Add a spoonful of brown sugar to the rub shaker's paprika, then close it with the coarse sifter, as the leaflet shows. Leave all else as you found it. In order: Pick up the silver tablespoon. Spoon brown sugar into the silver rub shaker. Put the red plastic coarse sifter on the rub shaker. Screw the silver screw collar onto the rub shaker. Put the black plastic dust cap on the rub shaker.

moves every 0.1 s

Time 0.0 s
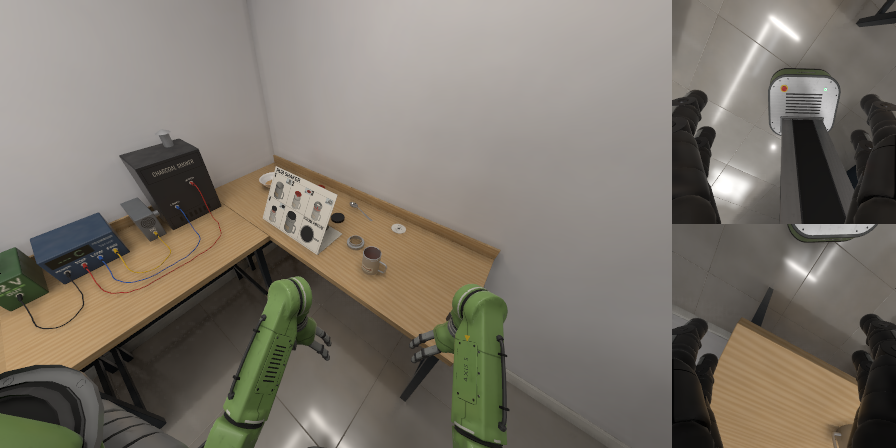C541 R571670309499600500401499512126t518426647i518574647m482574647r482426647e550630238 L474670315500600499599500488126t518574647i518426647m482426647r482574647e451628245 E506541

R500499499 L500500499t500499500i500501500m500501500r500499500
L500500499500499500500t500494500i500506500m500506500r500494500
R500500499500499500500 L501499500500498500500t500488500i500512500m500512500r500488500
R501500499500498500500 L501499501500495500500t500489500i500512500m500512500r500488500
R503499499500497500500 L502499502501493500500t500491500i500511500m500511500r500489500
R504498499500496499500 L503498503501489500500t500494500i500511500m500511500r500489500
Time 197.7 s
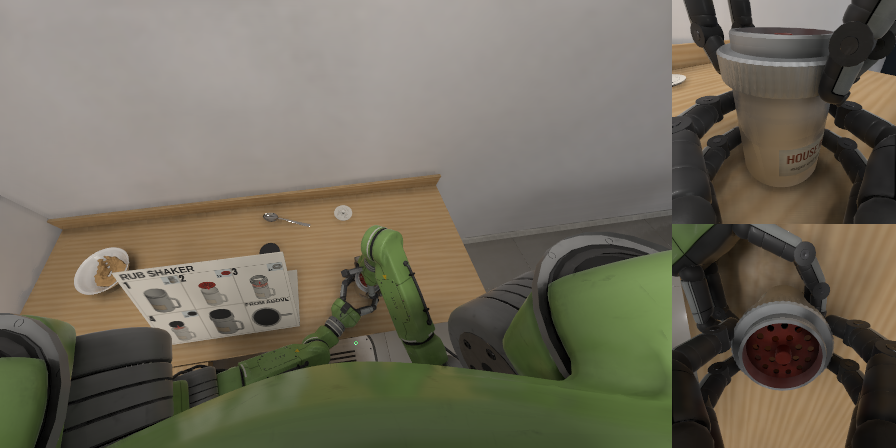C560 R525678303500600500470500595069t518456646i518541646m482542647r482456646e553639235 L523691301564510576577500436068t518540646i518456647m482456647r482540646e429637231 E492560

Rt500515499i501478497m501478497r501522498 Li501552481m501550482r501453485
Rt500499500i500500501m500500501r500500501 Li501552481m501550482r501453485
Ri500501500m500501500r500499500 Li501552481m501550482r501453485
R500499500500505500500t500499500i500502500m500502500r500499500 Li501552481m501551481r501453484
Rt500499500i500501500m500502500r500499500 Li501552481m501551481r501453484
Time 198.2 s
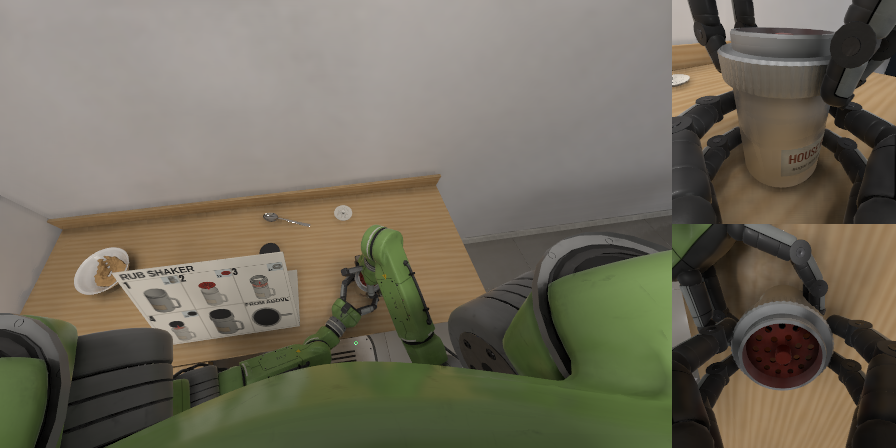C560 R525677303500600500473500596075t518453646i518544647m482545647r482453647e553639236 L523691302562510578578500437068t518541646i518457647m482457646r482541646e430637232 E492560

Rt500497500i500503500m500503500r500497500 Li501551481m501550481r501452484
Rt500491500i500511500m500510500r500491500 Li501551481m501550482r501452484
Ri500515499m500511499r500489499
Ri500510499m500508499r500494499
Ri500504500r500498500
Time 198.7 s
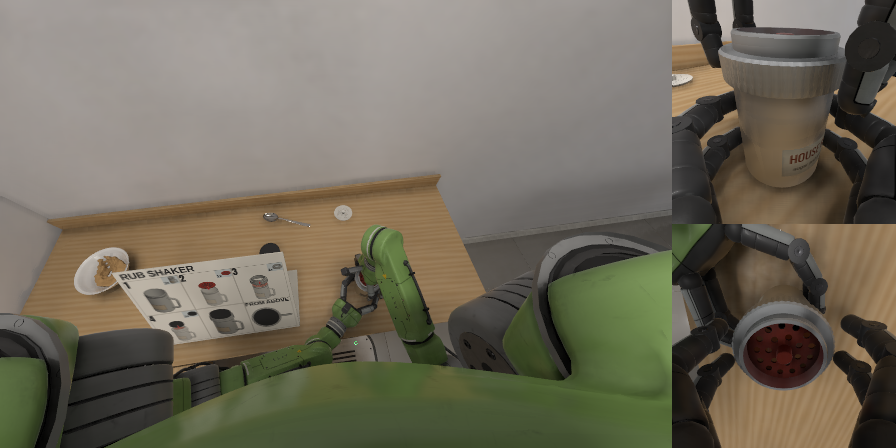C560 R525677303500600500475500597097t518444646i518557646m482556646r482443646e553639236 L523691302561510579579500439068t518541646i518457647m482457646r482541646e430637232 E492560

Ri500499500m500501500
Rt501500500
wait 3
R500498500
R500495499
R500490499
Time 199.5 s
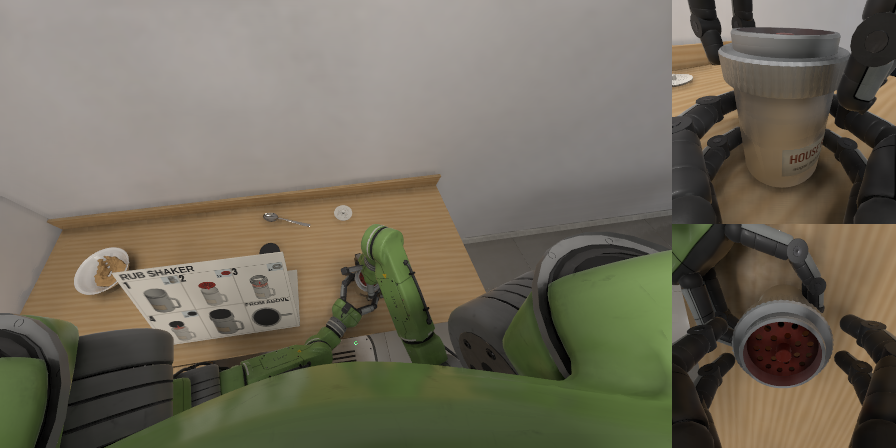C560 R525676303500600500475500597096t519444646i518556647m482556646r482444647e553638236 L523691302561510579579500439068t518541646i518457647m482457646r482541646e430637232 E492560

R500486499e500489500
R499481500
R498477502500499500500e498481504
R494476507500494500500
R490479513499488500500e494479516
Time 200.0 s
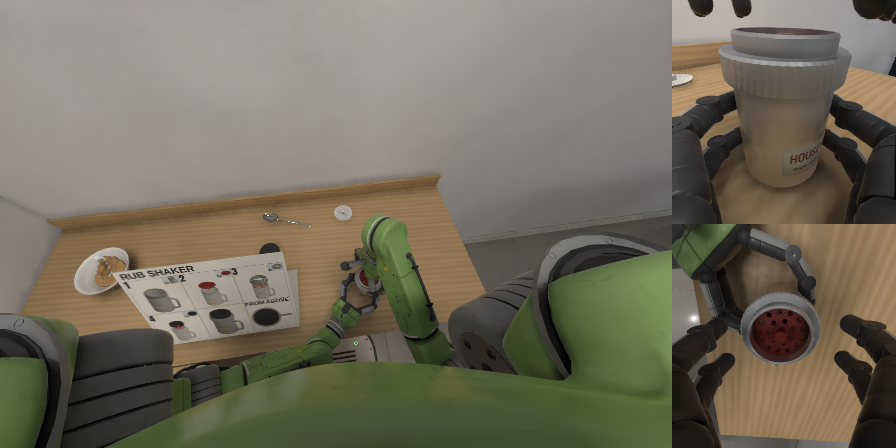C560 R524667305500600500472500596096t519444646i518556647m482556646r482444647e552631238 L523691302561510579579500439068t518541646i518457647m482457646r482541646e430637233 E492560

R484486521499484501500e491482523
R480493526499483501500e488485527
R477498530500484501500e486488531
R475500531500485501500
R472501530500485502500e483494533
